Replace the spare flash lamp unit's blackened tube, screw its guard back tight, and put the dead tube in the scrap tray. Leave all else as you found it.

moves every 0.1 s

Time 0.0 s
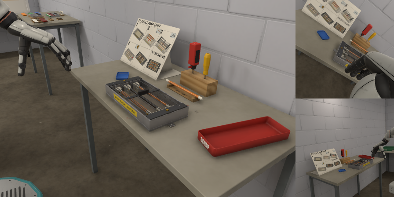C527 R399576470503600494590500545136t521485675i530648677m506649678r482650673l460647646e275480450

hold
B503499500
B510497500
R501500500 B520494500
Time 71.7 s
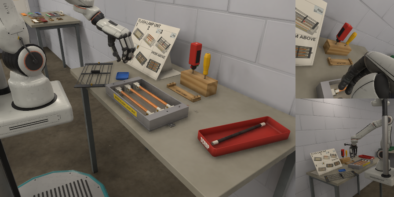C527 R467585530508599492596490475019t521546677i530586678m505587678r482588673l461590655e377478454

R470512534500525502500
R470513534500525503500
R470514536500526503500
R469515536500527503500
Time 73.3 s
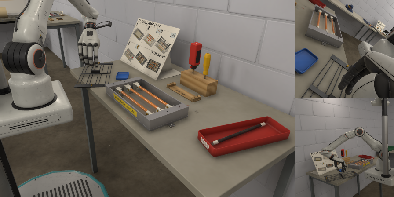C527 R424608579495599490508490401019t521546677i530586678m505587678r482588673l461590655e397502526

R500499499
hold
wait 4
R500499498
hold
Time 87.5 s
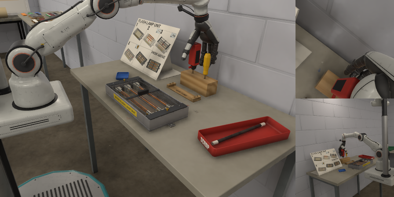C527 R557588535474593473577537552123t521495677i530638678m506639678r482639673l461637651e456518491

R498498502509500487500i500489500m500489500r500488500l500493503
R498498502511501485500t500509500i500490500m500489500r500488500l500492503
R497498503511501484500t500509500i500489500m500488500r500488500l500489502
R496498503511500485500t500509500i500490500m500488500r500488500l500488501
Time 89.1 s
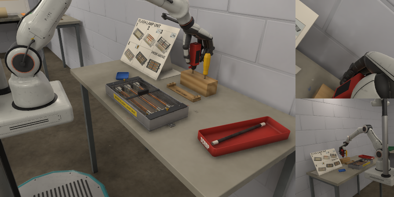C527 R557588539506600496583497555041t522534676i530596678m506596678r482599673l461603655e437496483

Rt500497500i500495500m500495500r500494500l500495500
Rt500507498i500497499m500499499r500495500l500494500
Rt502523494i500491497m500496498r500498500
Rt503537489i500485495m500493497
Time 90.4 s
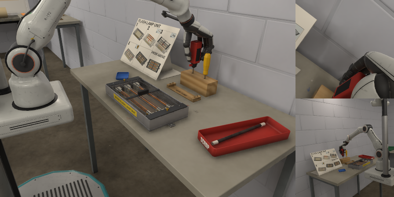C527 R557584539506600496583497555036t522538676i530594678m506595678r482588673l461591655e436495482

R497458499
R490454498
R480459496
R465475493
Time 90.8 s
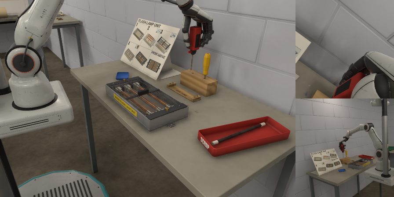C527 R553567538506600497583497555036t522538676i530594678m506595678r482588673l461591655e430490480

R454492491
R449500490500501500500t503533489
R448499490
R447499491
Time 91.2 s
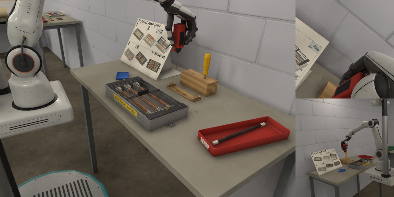C527 R532565534508600497584495554036t522538676i530594678m506595678r482588673l461591655e410481474

R447500492
R447499491499500502500
R448499491
R447500491
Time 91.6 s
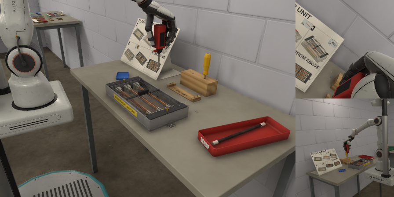C527 R509565530508600497584495554036t522538676i530594678m506595678r482588673l461591655e390477467

R447501491
R447500491500500502500
R447500491
R449501491499500502500
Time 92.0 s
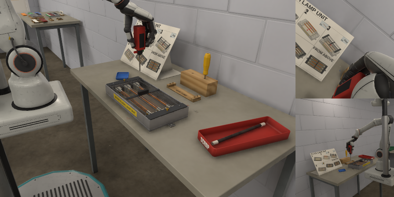C527 R486566526508600497584495553036t522538676i530594678m506595678r482588673l461591655e369479457

R454503492
R464505493
R476505494
R489503497
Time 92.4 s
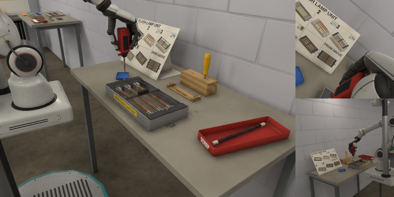C527 R470568523507600497585496553036t522538676i530594678m506595678r482588673l461591655e356484448

hold
R501499500500500501500
hold
hold
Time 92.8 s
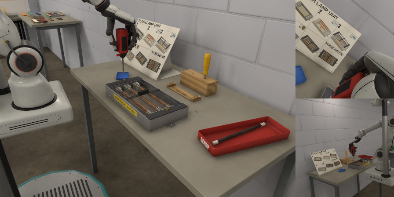C527 R469568523506600497585497553036t522538676i530594678m506595678r482588673l461591655e356484448

hold
hold
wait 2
R501508501497500499500
R501516502495500498500
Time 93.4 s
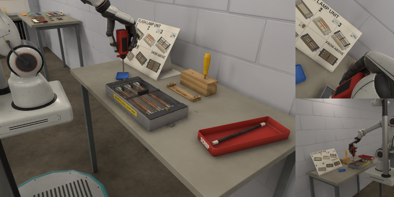C527 R470571523507600494585497553036t522538676i530594678m506595678r482588673l461591655e357483448

R501516502
R500510500
R500507499500500500500
R500506499
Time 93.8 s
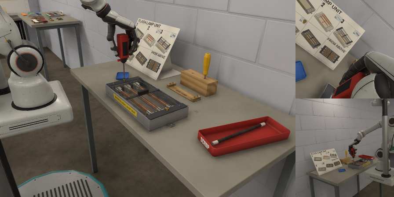C527 R470575523508599492585497553036t522538676i530594678m506595678r482588673l461591655e359482449

R500507499
hold
Rt504533490m500486495
hold
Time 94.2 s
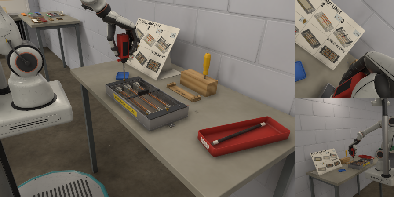C527 R470575523508599492585497553036t522538676i530594678m506595678r482588673l461591655e360482449

hold
hold
hold
hold
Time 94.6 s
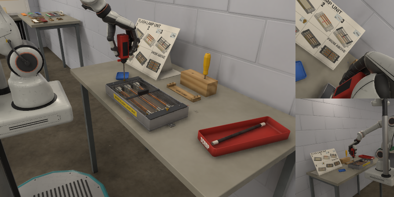C527 R470575523508599492585497553036t522538676i530594678m506595678r482588673l461591655e360482449

R499507499
R500508499
hold
hold
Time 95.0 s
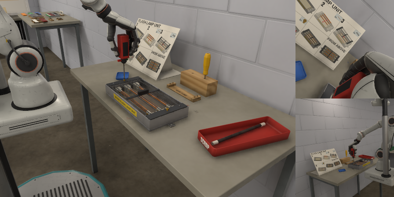C527 R470575523508599492585498553036t522538676i530594678m506595678r482588673l461591655e360482449

R499508499
hold
hold
hold
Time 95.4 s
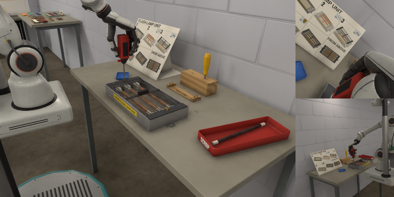C527 R470576523508599492585498553036t522538676i530594678m506595678r482588673l461591655e360482449

R499508498
hold
R499508499
hold
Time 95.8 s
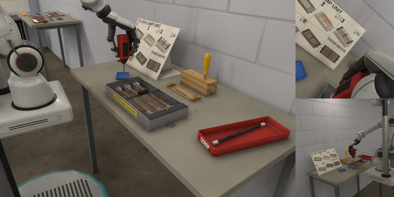C527 R470576523508599492585497553036t522538676i530594678m506595678r482588673l461591655e360482449

hold
hold
R500508498
hold
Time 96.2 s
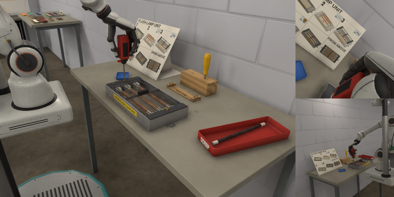C527 R470576523508599492585498553036t522538676i530594678m506595678r482588673l461591655e360482449

R499508499
R499508499
hold
hold
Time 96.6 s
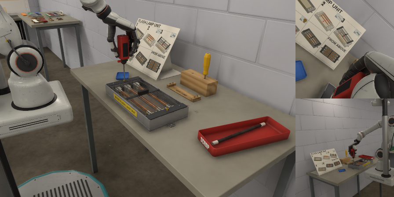C527 R470576523508599492585498553036t522538676i530594678m506595678r482588673l461591655e360482449

hold
hold
R499508499
hold
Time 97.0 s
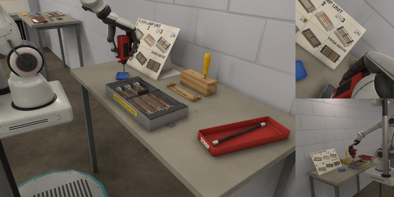C527 R470576523508599492584497554036t518537676i530593678m506596678r482588673l461591655e360482449

R500508498
Rt510534490m500484494
R500508498t513535490i498482495
Rt517536489
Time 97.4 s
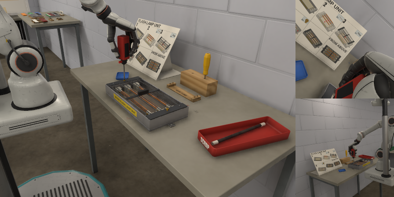C527 R470576524508599492584497555036t512536676i530590677m506597678r482588673l461591655e360482449

hold
Rt520536489i499485495
hold
Rt521535490
R500507497500497501500
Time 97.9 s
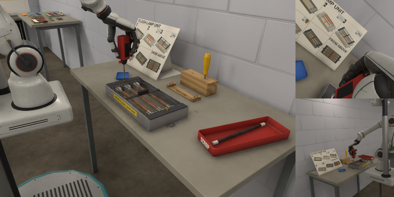C527 R470576524508599492583497555036t512536676i530590677m506597678r482588673l461591655e360482449

R499506496500491501500t522535490
R499504496500487501500
R499503497500485500500
R499502498500485500500
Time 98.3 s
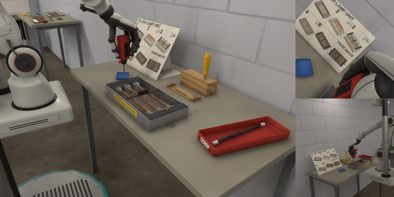C527 R470576523510599493570498572036t521537676i530593678m506595678r482588673l461591655e360481453

R499502499501484501500
R499502499501487501500t510533489i499480494m500487495
R499502499501494500500t506532489m500489495
Rt503531490
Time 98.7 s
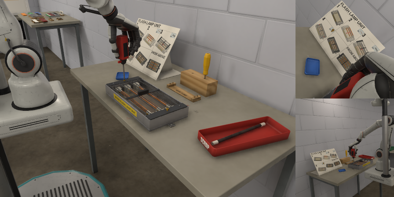C527 R470576523510599495555498584035t529538676i529595678m505592677r482588673l461591655e363480456

hold
Rt501532490i499478494m501490496
R500500500
R500497499
R500493499
